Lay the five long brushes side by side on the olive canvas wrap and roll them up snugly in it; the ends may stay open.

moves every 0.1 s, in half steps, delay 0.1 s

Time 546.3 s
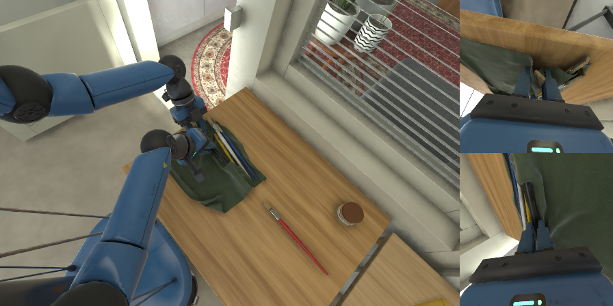C563 R500660336549577540441564450011e462596237 L491666347532587462577500564026e416592321

R501528503
R501528503
R501530503
hold
hold
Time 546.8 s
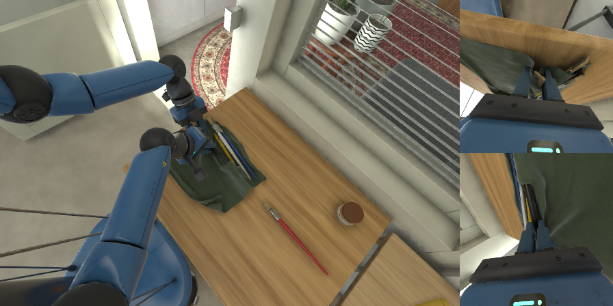C563 R500659335549578540441563450011e461596237 L492665347532587462577500564027e416592321

hold
hold
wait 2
R503532503510502491500
R503532503518502481500
R502534501521502478500
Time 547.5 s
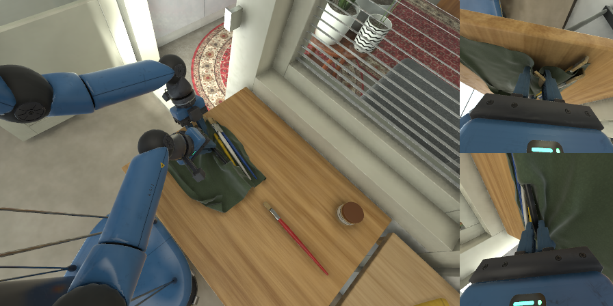C563 R500659335553574542444567452011e461596236 L492665347532587462577500564027e416592321

R503532503523502479500
R503532503521500478500
R502532505521502478500
R502532505520502482500
R500530504517502485500
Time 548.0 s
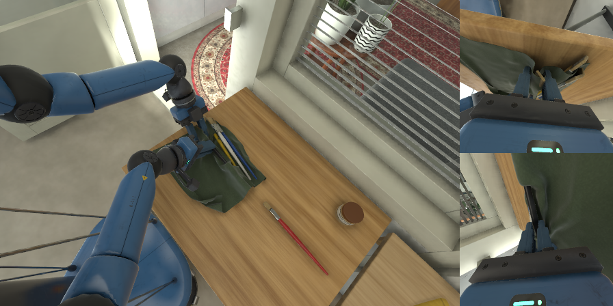C563 R500659335565554553459584464011e460596234 L492665347532587462577499564027e416592321

R503530503516502487500
R503530503513502488500
hold
hold
hold
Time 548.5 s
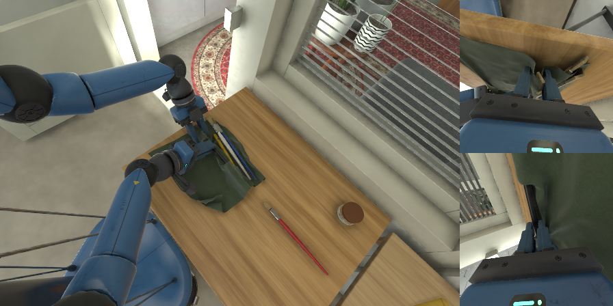C563 R500659335569544557468590470011e459596234 L492665347532587462577499564027e416592321

R503532503506502500500
hold
hold
hold
hold
hold
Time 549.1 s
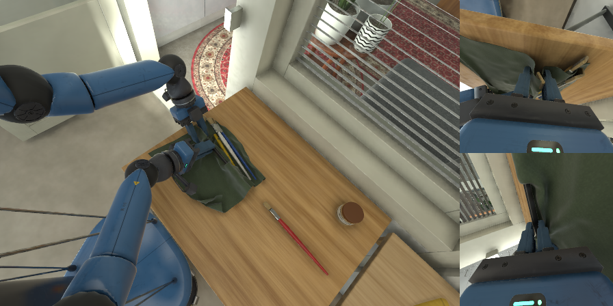C563 R500659335569544558467590471011e459596234 L492665347532587462577499564027e416592321

hold
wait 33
R499530502505504498500
R498528499
R500528500507502498500
R499528502
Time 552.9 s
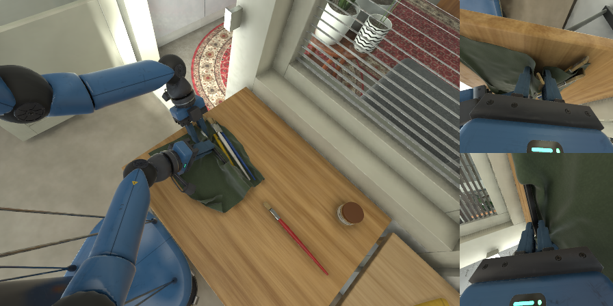C563 R500658335570543557468590471011e459596234 L492665347532587462577500564026e416592321

R501528503
hold
hold
hold
hold
R501528503
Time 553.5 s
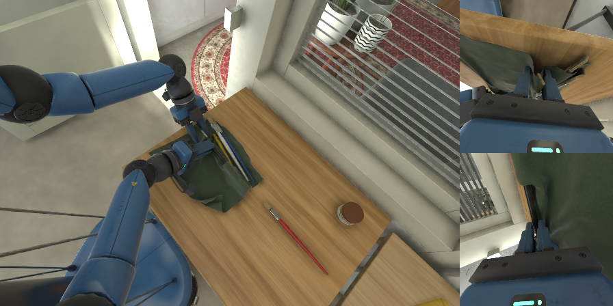C563 R499658335570542558469591471011e459596234 L492665347532587462577499564026e416592321

R501526503
R501526503
R503526503
hold
hold
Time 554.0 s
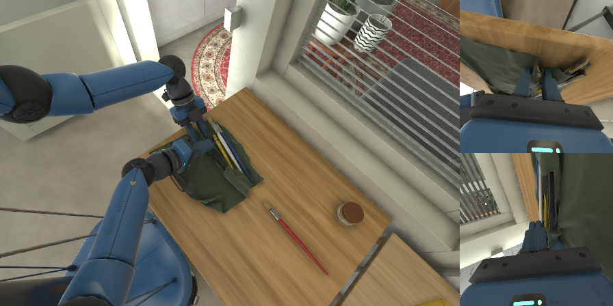C563 R500655335570541558468591474001e459596233 L491666347532587462577500564026e416592321

R499508502 L502506501
hold
hold
L498540499
hold
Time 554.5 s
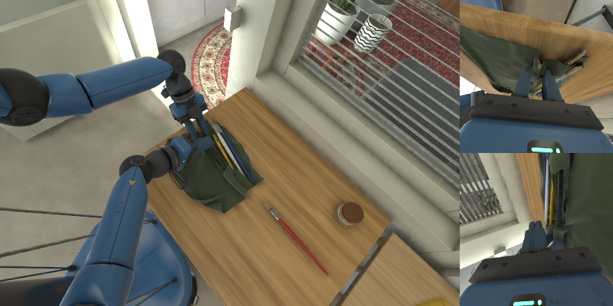C563 R499651336570541558468591474001e459597231 L491662347532587462577500564026e414592320

hold
hold
hold
R500538500499500502506 L500538500
R503538499497500503500 L499530502
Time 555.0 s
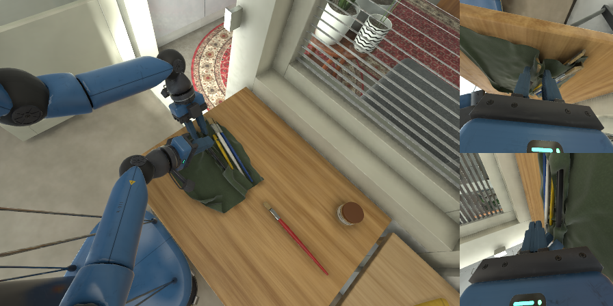C563 R499651336570541558468591474001e459597231 L491661347532587462577500564026e414592320

R505536498493500506508 L497522503501500503505
R508536497489500511500 L495518507503500503500
R510534497488502515509 L494514510507500505500
R512536496486504518500 L494512515508500507500
R514536497484504519503 L496512520510500508505
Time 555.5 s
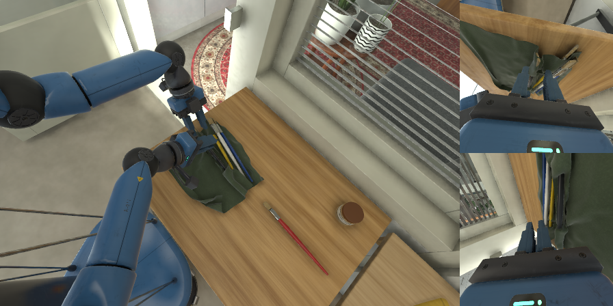C563 R501650335566553553459585467011e459597229 L490656349529589465577500564031e413593319

R515538500483502521500 L499514525510500508500
R517538500482502525503 L502516527511500511506
R520538499481504527500 L504522529513500511500
R522542498479504526503 L501528530515500512507
R522544500479504526500 L501532530513500511500
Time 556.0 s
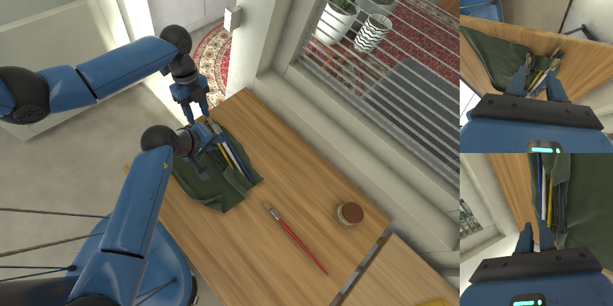C563 R506650335553574541441567455020e461596233 L490650356521595475577500564049e416592321

R521546502478504528500 L503536531513500510505
R521546502480504529500 L502542529512500509500
R522546500481504527500 L503544525510500508503
R520550499481504527500 L503546520508500507500
R519552501481502527505 L502548516509500506500
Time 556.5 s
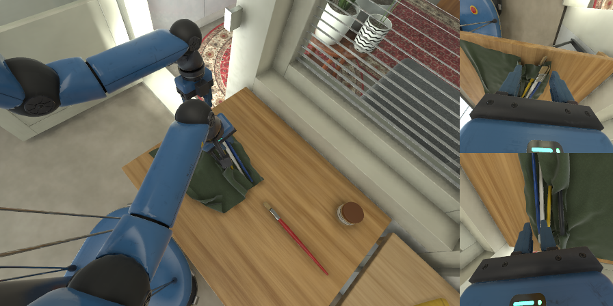C563 R512652335532592523425540447020e468593245 L491650364512598485577500564057e421590324

R517552500482502525500 L502548512507500505500
R515552500484502524500 L501546509
R513552501486502520500 L500542506
R513552501486502518500 L499540502500500500505
R509550499489502517497
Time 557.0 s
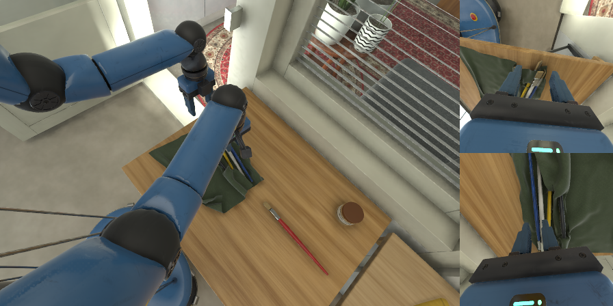C563 R516655335511599508418514444025e477586259 L491652367509599489577500564057e423588325

R506548500492500514500
R504548500493500512500
R502546501494500509500
R500542500496500505500
hold
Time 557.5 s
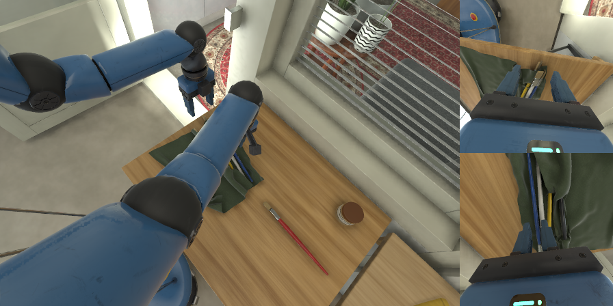C563 R518658335500600501417500444022e484578267 L492652366509599489577500564062e423588325

L498540499500500500503
hold
hold
hold
L500540500500500500495
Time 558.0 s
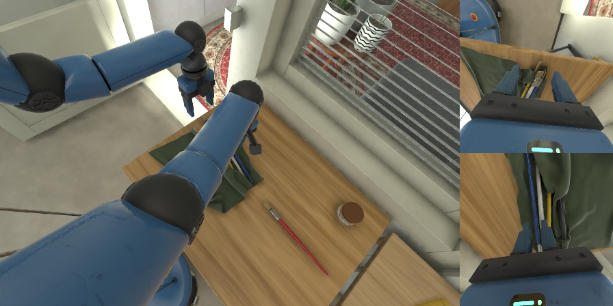C563 R518658335499600500417500444022e484578268 L491652366509599489577500564065e423588325

hold
hold
R510540485500502500503
R521542469500504500496
R527544459500504500500
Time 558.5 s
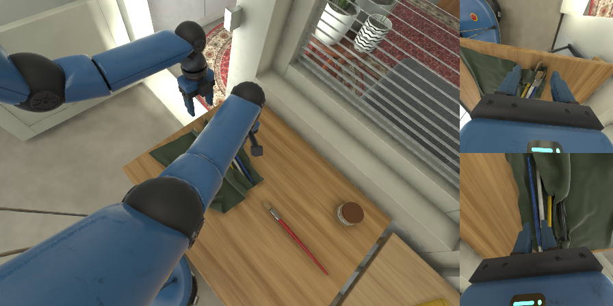C563 R519658333499600500416500445022e484578267 L491652367509599489577500564060e423588325

R528544455500504500492
R526548455500506500500
R524550462500506500500
R521550469
R517552474500502500500
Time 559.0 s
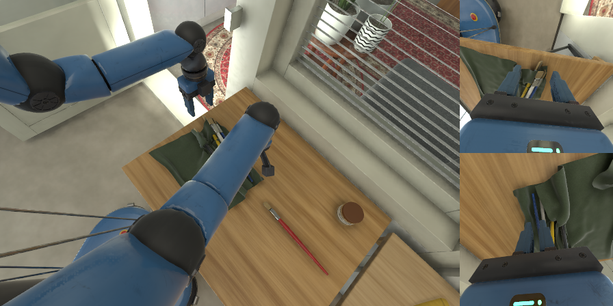C563 R527660322499600500414499449016e485584258 L491652366509599489577500564060e423588325

R511554483
R506554490501502498503
R502552494
R501550496
R501544498500500500495
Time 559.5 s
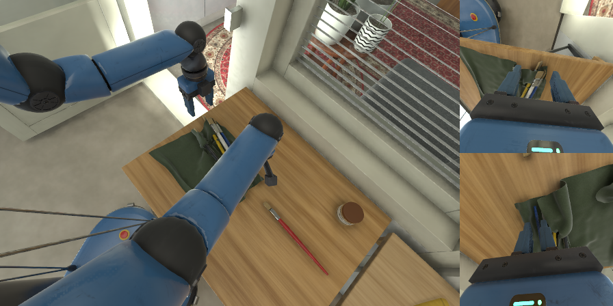C563 R529664318500600501413500450019e486585256 L491652366509599489577500564060e423588325

R500540500
hold
R500538500500500500505
hold
R500540500
hold
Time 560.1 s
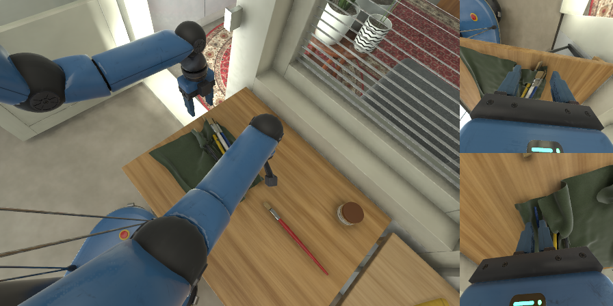C563 R529664318500600501413500450014e486584256 L491652366509599489577500564060e423588325

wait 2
R498542499
R498546499
R499548497
R500548500
R500546500
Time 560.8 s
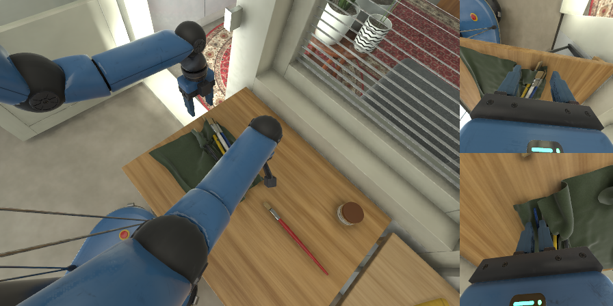C563 R529665318499600501413500450014e486584256 L491652366509599489577500564060e423588325

R500504500 L500504500
hold
hold
hold
hold
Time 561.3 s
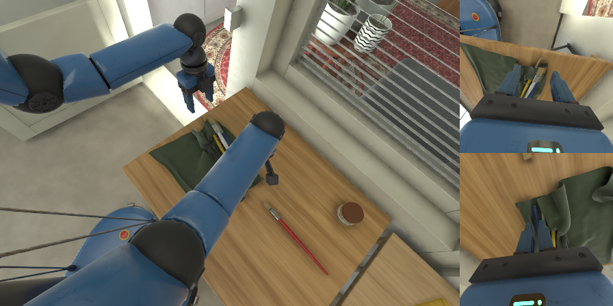C563 R529661318500600501413500450014e485585255 L491647366509599489577500564060e423588325

hold
hold
hold
hold
hold
R505544487
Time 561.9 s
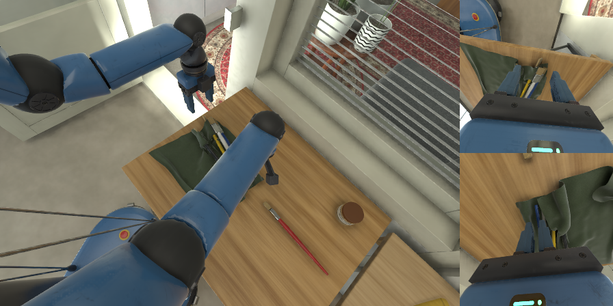C563 R529661318500600501413500450014e485585255 L491647366509599489577500564060e423588325

R511546477497502501500
R514548471
R515550474
R511552478
R506552485
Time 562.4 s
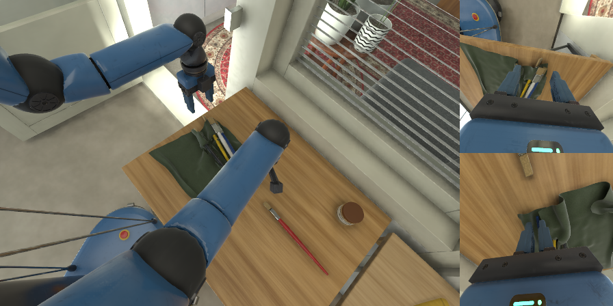C563 R532663313499600500413499451014e486586252 L491647366509599489577500564060e423588325

R504550491
R501548496
hold
hold
hold
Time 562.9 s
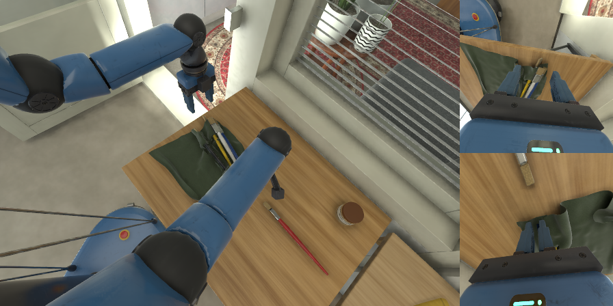C563 R533665311499600500413499451014e486586252 L491647366509599489577500564060e423588325

R500540500
R502542501
R502544501
R500544500
R500544500
R500544500
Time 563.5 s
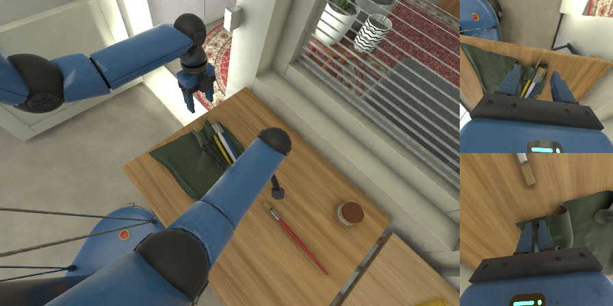C563 R533666311499600500413499451014e487586252 L491647366509599489577500564060e423588325

R500504500 L500504500
hold
hold
hold
hold
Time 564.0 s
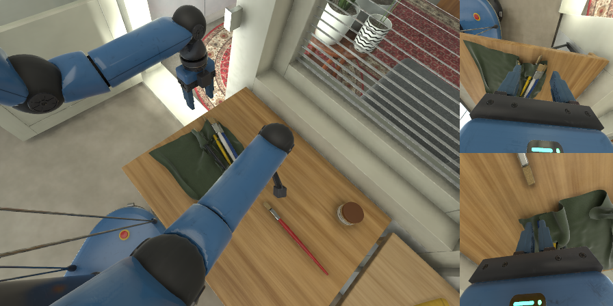C563 R533662311499600500413499451014e486587251 L491643366509599489577500564060e422589325

hold
hold
R491538512501500498504
R482538525503498499509
R473538535
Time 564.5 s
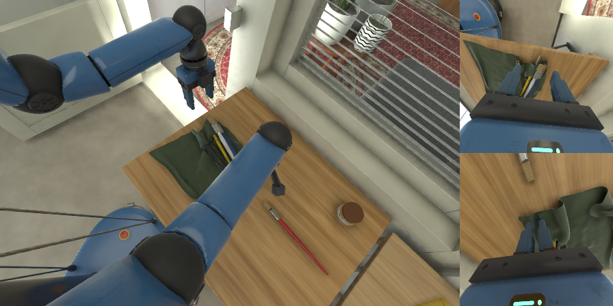C563 R531662312500600500413500451014e485587251 L491643366509599489577500564060e422589325

R471538540500500500508
R471538540
R472540538
R475542531
R480544524
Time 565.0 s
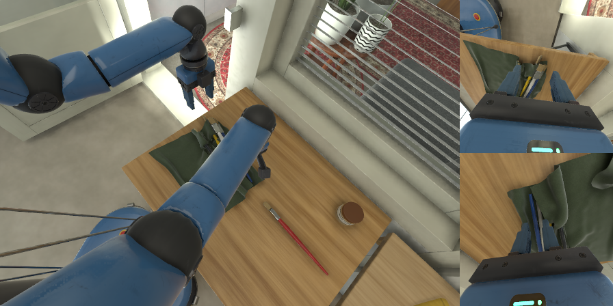C563 R524662323500600500413500451026e484584258 L491643367509599489577500564060e422589325

R487546516
R492548510500500500504
R496548505
R497548501
R499544502
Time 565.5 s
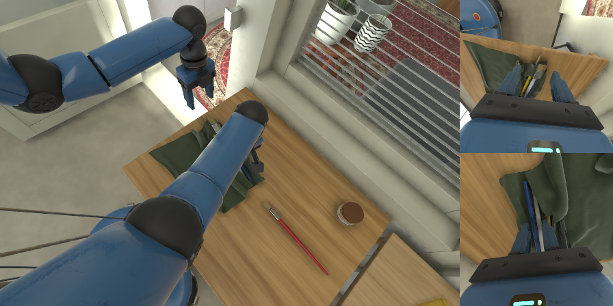C563 R521664326500600500413500451026e484582262 L491643366509599489577500564060e422589325

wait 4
R498540499500500500503
hold
hold
R501540498
R502540501500500500496
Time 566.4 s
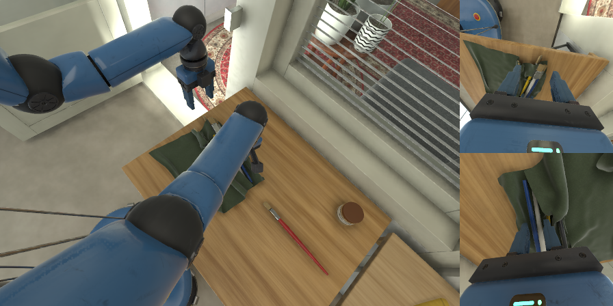C563 R521664327500600500413500451031e484581262 L491643366509599489577500564060e422589325

R504542501
hold
R502544501
R500548500
R500548500
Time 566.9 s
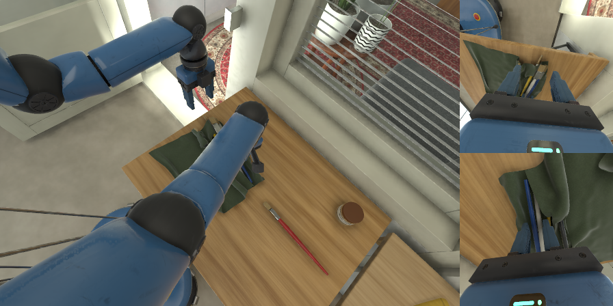C563 R522665327500600500413500451027e485581263 L491643366509599489577500564060e422589325

R498546499
R498548499
R498550499
hold
hold
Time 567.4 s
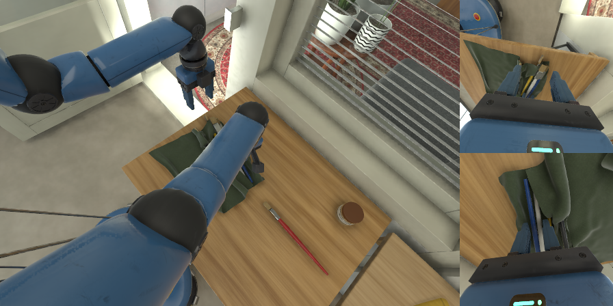C563 R522665327499600500413500450027e486580264 L491643366509599489577500564060e422588325

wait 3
R498546499
R498544499
R500544500
R504542501
R506542502
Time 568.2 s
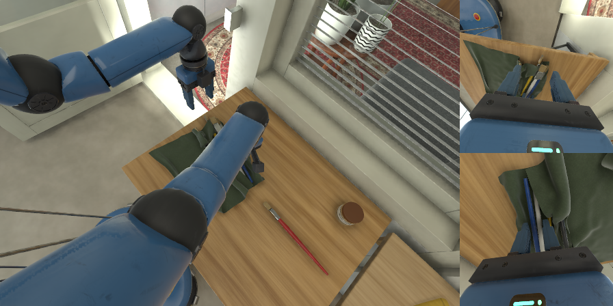C563 R522665327499600500413499450027e486580264 L491643366509599489577500564060e422589325

R506542502
hold
hold
hold
hold
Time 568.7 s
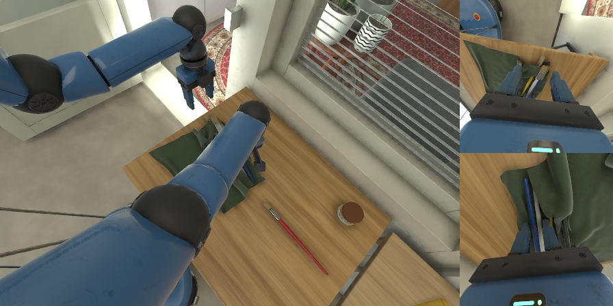C563 R523665328499600500413500451027e487579265 L491643366509599489577500564060e422589325

hold
hold
hold
hold
hold
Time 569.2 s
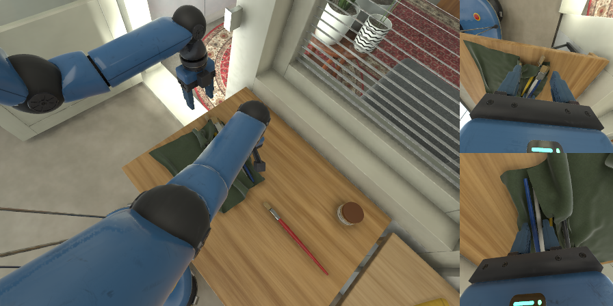C563 R523665328500600500413500450027e487579265 L491643366509599489577500564060e422589325

hold
hold
hold
hold
hold
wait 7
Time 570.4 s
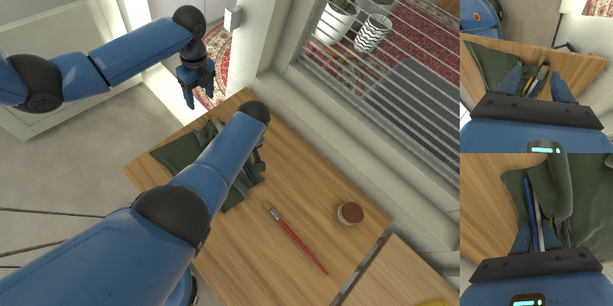C563 R523665328499600500413500451027e487579265 L491643366509599489577500564060e422589325

hold
hold
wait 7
R500542500500500500493
hold
hold
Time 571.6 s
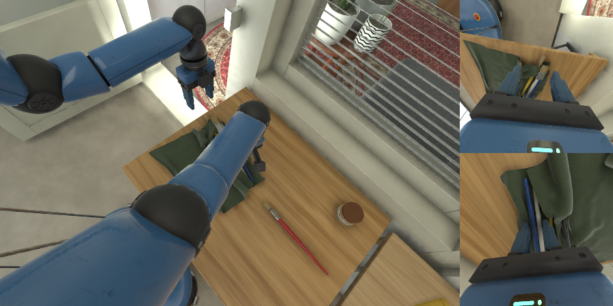C563 R523665328499600500413499451027e487579265 L491643366509599489577500564060e422589325

hold
hold
hold
hold
R500540500501500498494
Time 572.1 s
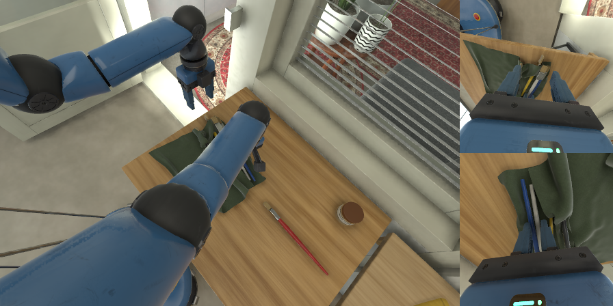C563 R523666328499600500413500451020e487579265 L491643366509599489577500564060e422589325

hold
R498540499500500500500
hold
R500540500
hold
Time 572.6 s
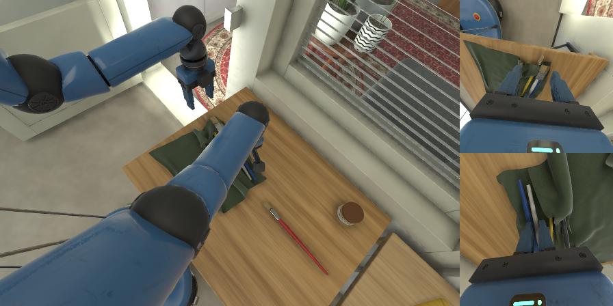C563 R523666328500600500413500451014e486579265 L491643366509599489577500564060e422589325

hold
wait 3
R499540502500500500515
R500538504
R502538505
hold
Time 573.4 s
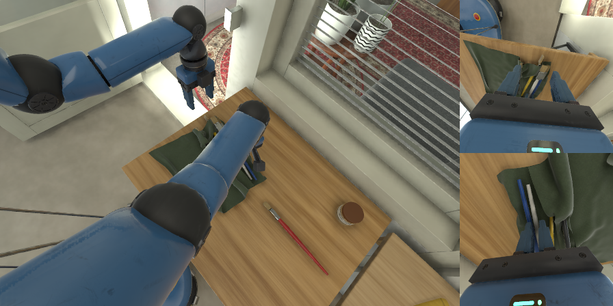C563 R523665328500600500413500451014e487579265 L491643366509599489577500564060e422589325

R502540501
hold
R500542500
R500546500
R501548498
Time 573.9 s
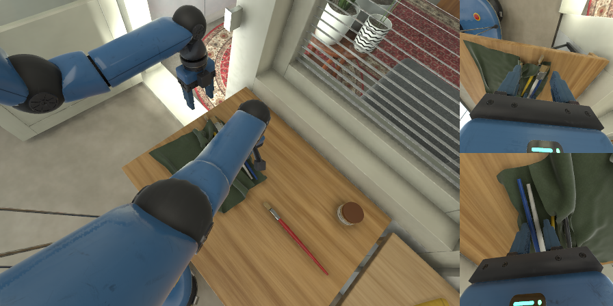C563 R523666329500600500413500451029e487578266 L491643366509599489577500564060e422589325

R499550497
R499550497
R499550497
hold
hold
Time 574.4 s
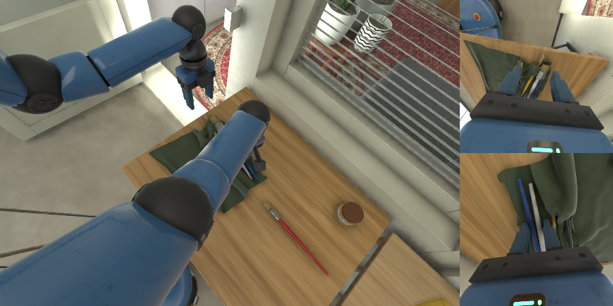C563 R524666329501600501413501451029e488577267 L491643366509599489577500564060e422589325

hold
hold
hold
hold
hold
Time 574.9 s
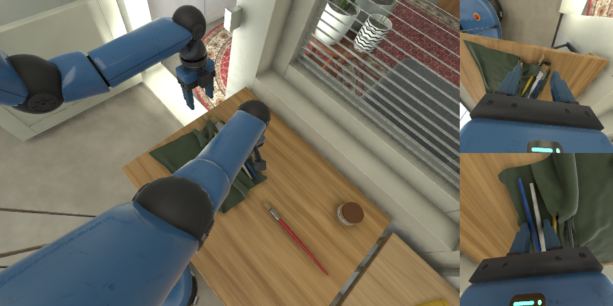C563 R524666329501600501413501451029e488577267 L491643366509599489577500564060e422589325

hold
hold
hold
hold
hold
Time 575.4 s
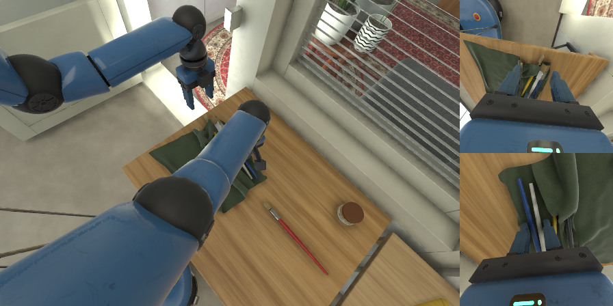C563 R524666329501600501413501451030e488577267 L491643366509599489577500564060e422589325

hold
hold
hold
hold
hold
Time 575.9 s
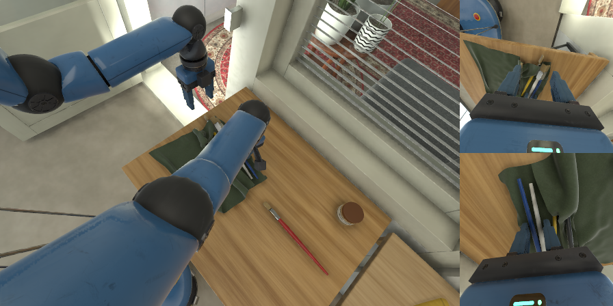C563 R524666329501600501413501451030e488577267 L491643366509599489577500564060e422589325

hold
hold
hold
hold
hold
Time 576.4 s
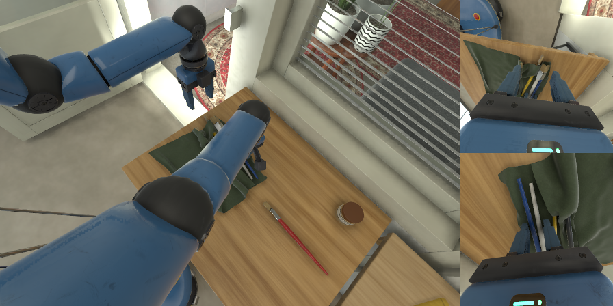C563 R524666329501600501413501451030e488577267 L491643366509599489577500564060e422589325

hold
hold
hold
hold
hold
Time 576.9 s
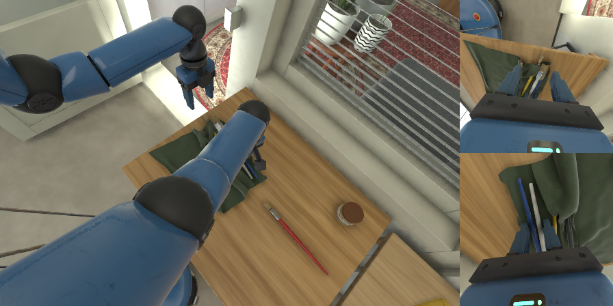C563 R524666329501600501413501450030e488577267 L491643366509599489577500564060e422589325

hold
hold
hold
hold
hold
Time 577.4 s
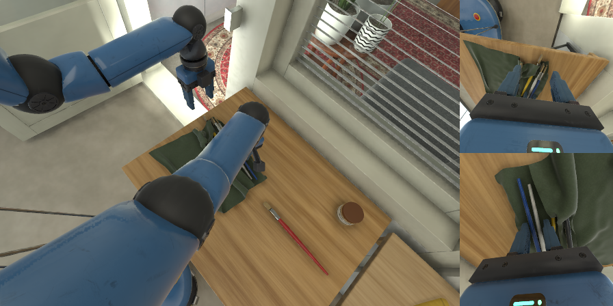C563 R523667329500600500413500450029e488577267 L491643367509599489577500564060e422589325

hold
hold
hold
hold
R500532500
